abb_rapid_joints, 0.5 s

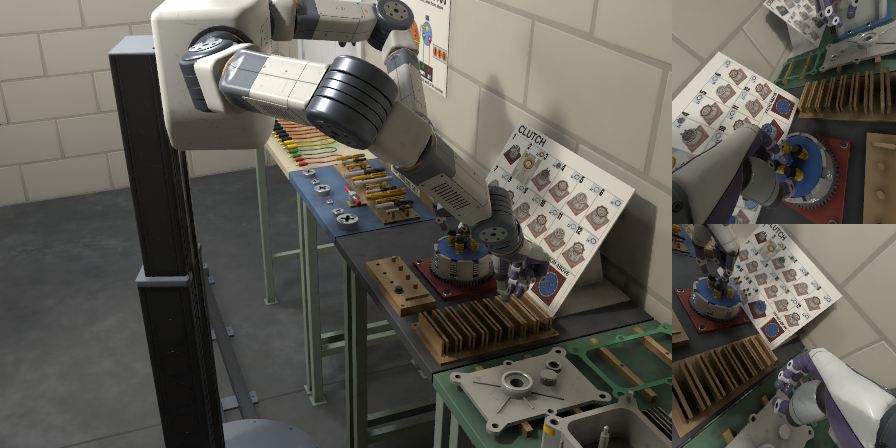R joints 103 51 -145 90 -38 13 129, 567 -297 1021, 0 0 -100, 71 70 0, 10, tips 15 34 124, 23 59 125, 6 59 126, -10 40 66, -21 39 59. L joints 82 25 -120 104 29 -48 87, 506 27 979, -2 0 -100, -91 42 2, 11, tips 14 -28 124, 15 -66 125, 7 -43 68, -10 -40 63, -21 -39 57. Torso joints 899. Base. Camera 291 -1412 1746, -2 89 -46, 100 1 -2
T_ROB_R: MoveAbsJ [103.4,50.9,-144.8,90.2,-38.5,13.1,129.5], vmax, fine, tool0;
T_ROB_R: g_MoveTo 10.0;
T_ROB_R: Set_thumb [15.3,34.2,124.4];
T_ROB_R: Set_index [23.2,59.2,125.0];
T_ROB_R: Set_middle [6.0,59.3,125.6];
T_ROB_R: Set_ring [-10.1,40.0,66.0];
T_ROB_R: Set_little [-21.4,39.2,59.3];
T_ROB_L: MoveAbsJ [81.6,25.4,-120.4,103.8,29.4,-48.1,86.7], vmax, fine, tool0;
T_ROB_L: g_MoveTo 11.4;
T_ROB_L: Set_thumb [14.2,-28.3,123.8];
T_ROB_L: Set_index [15.2,-66.1,125.1];
T_ROB_L: Set_middle [6.8,-43.4,68.5];
T_ROB_L: Set_ring [-9.8,-39.8,63.5];
T_ROB_L: Set_little [-21.2,-38.6,57.3];
Set_torso [899.2];
Set_base [0.0,0.0,0.0];

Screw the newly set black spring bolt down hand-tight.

T_ROB_R: MoveAbsJ [103.6,50.9,-145.0,90.3,-38.5,13.0,129.6], vmax, fine, tool0;
T_ROB_R: Set_thumb [16.1,34.7,124.4];
T_ROB_R: Set_ring [-10.1,40.0,65.5];
T_ROB_R: Set_little [-20.7,39.3,58.8];
T_ROB_L: MoveAbsJ [70.3,12.6,-106.0,94.0,39.3,-94.1,128.3], vmax, fine, tool0;
T_ROB_L: g_MoveTo 11.1;
T_ROB_L: Set_thumb [15.3,-28.1,124.8];
T_ROB_L: Set_index [14.9,-65.2,125.2];
T_ROB_L: Set_middle [6.3,-43.2,71.3];
T_ROB_L: Set_ring [-9.8,-39.8,65.5];
T_ROB_L: Set_little [-21.3,-38.6,59.6];
